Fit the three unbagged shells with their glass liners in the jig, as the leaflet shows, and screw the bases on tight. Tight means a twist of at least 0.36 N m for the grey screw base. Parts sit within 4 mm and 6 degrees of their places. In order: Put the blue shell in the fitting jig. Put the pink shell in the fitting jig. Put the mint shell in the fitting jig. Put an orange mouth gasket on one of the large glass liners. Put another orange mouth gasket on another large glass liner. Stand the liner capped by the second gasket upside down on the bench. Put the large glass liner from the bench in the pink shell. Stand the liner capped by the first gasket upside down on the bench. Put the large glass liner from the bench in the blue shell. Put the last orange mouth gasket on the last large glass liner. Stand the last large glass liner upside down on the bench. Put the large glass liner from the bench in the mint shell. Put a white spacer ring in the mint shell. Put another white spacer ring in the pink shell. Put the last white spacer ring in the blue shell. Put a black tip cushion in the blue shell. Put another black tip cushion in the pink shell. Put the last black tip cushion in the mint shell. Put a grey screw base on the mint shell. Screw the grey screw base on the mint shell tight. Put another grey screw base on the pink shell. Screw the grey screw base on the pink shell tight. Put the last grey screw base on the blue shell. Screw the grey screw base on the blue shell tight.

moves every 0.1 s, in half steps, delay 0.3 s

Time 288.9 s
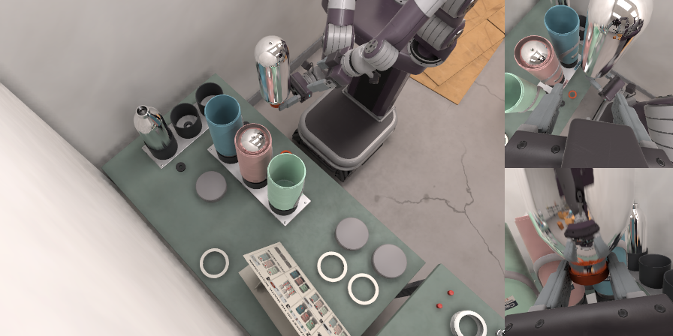C569 R506823430416499446446500584051e553759445 L534759414443579524540500592071e613680439

R499538503e498538501 L499538503e499542498
R501540502e500540500 L499540503e497542499
R501538502e501540497 L502540504e500542500
R501536502e499538498 L504538503e500542500
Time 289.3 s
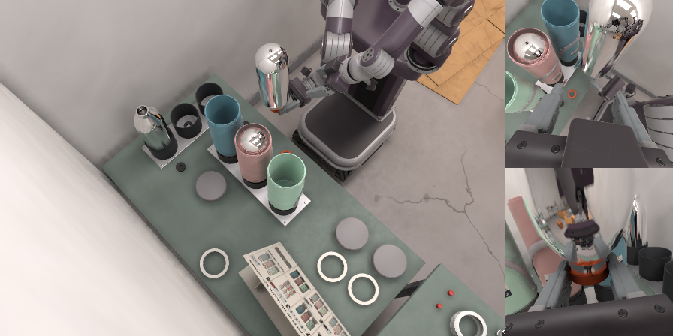C569 R506833430416499446446500584051e553768445 L534769414443579524540500592071e613689439

R501538502e500538500 L501540502e499542498
R501538502e500538500 L501538502e499542498
R501540502e500540500 L501540502e499542498
R501536502e500538500 L501538502e500542500
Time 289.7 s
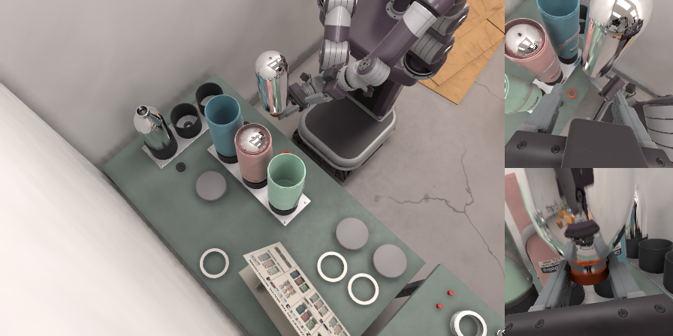C569 R505842430416499446446500584051e553777445 L534778414443579524540500592071e613698439

R501538502e499538498 L502540504e500542500
R501538502e499540498 L502540504e500542500
R501538502e500540500 L501540502e499542498
R501540502e500542500 L501542502e497542499
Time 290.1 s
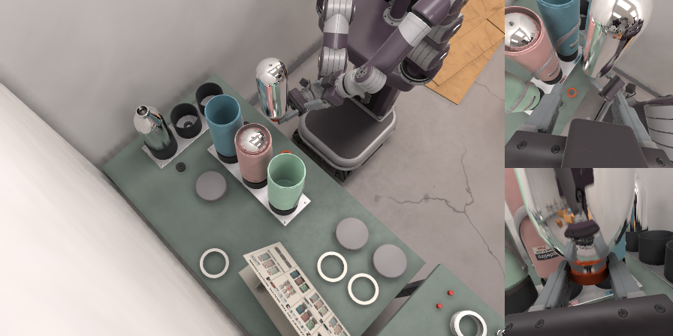C569 R505850430416499446446500584051e553786445 L534786414443579524540500592071e613707439

R501538502e500540500 L501540502e499542498
R501536502e500538500 L502538504e500542500
R501538502e499540498 L502538504e500542500
R501538502e499538498 L499538503e500542500
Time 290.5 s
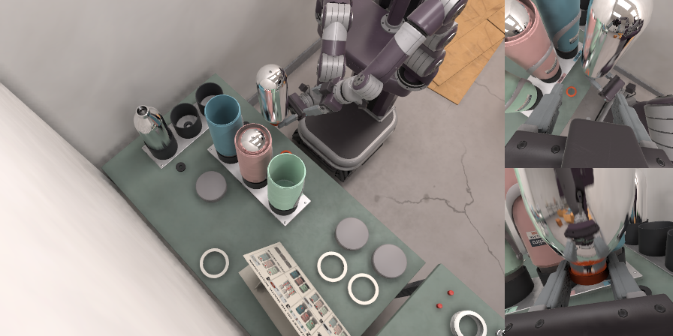C569 R506860430416499446446500584051e553795445 L534796414443579524540500592071e613716439

R501538502e500538500 L499540503e499542498
R501534502e500536500 L501536502e500540500
R501528502e500530500 L501530502e504540503
R501520502e500520500 L501520502e504532503
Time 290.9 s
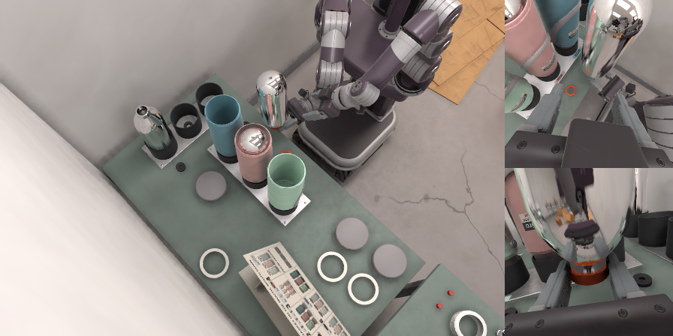C569 R506869430416499446446500584051e553804445 L534805414443579524540500592071e613725439

R501512502 L502512504
hold
L501502502
hold
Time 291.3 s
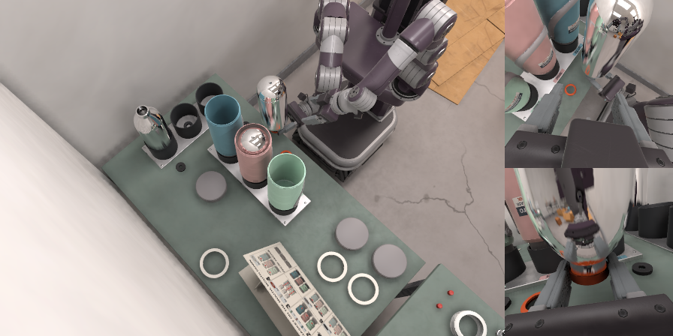C569 R506876430416499446446500584051e553811445 L534811414443579524540500592071e613733439

hold
hold
R498498501 L499502503
R497500499501500502500 L496506502
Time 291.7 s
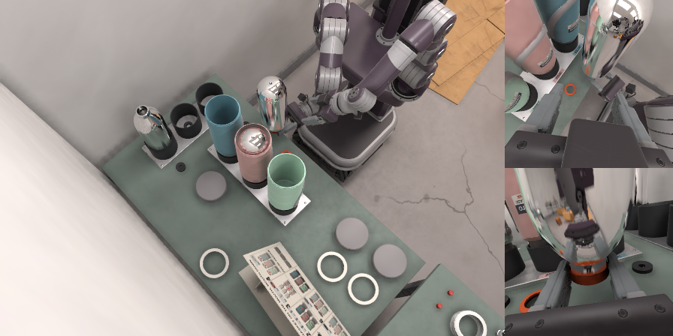C569 R506877430416499446446500584051e553812445 L534812414443579524540500592071e613733439

R496504497502502504500 L492512502499502498500
R496506497503502505500 L491516500499504498500
R496508497504500507500 L489516501499504498500
R494508496503500505500 L487518502499504498500
R494508496503500505500 L487518502
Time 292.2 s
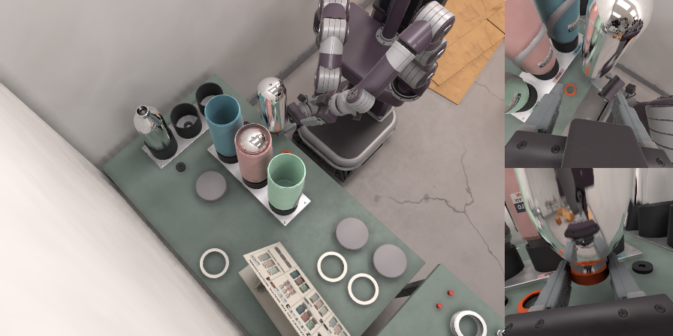C569 R505878430416498446446499584051e552812445 L533814414444579525540500592071e612734438

R495508496502500504500 L487518502497504499500
R496510497502500504500 L487518502497504499500
R496510497 L487518502499504498500
R496508497 L487518502
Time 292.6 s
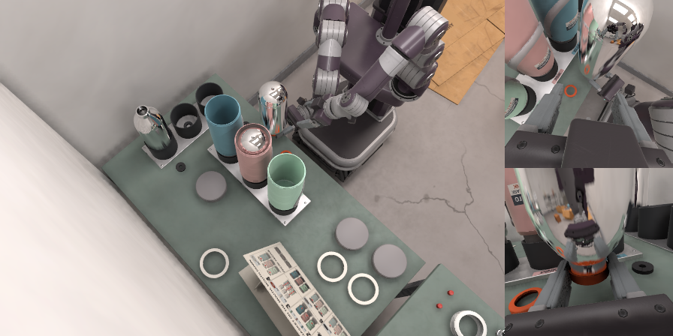C569 R504880429416496446447495584051e551816445 L530818414446580526543500590071e608735435

R496510497 L487516502500504500500
R496510497 L487518502499504498500
R497510499 L487518502497504499500
R500512500 L489518501497504499500
